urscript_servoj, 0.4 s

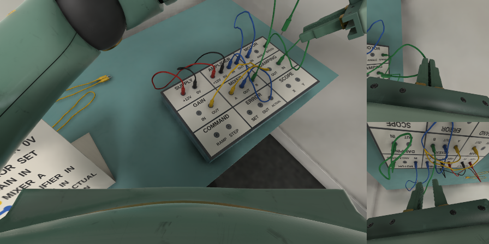R joints 113 77 -94 113 126 -70 -2, 524 -294 240, 35 49 -80, -81 59 0, 21. L joints 101 -17 -71 69 51 -81 -33, 615 -240 360, 79 -44 -42, 14 -54 83, 2. Torso joints 222. Base. Head 0 66. Camera 178 0 502, 40 0 -91, 0 -100 0
servoj([1.9769, 1.3458, -1.6447, 1.9683, 2.1992, -1.2167, -0.0378]) # right
rq_move(207) # right
servoj([1.7664, -0.2986, -1.2452, 1.2003, 0.8835, -1.4086, -0.5794]) # left
rq_move(250) # left
set_torso([0.222])
set_base([0.000, 0.000, 0.0000])
set_head([0.0007, 1.1536])

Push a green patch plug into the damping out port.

servoj([2.0281, 1.3079, -1.6054, 1.8851, 2.1989, -1.2764, 0.1050]) # right
rq_move(254) # left
set_base([0.000, 0.000, -0.0001])
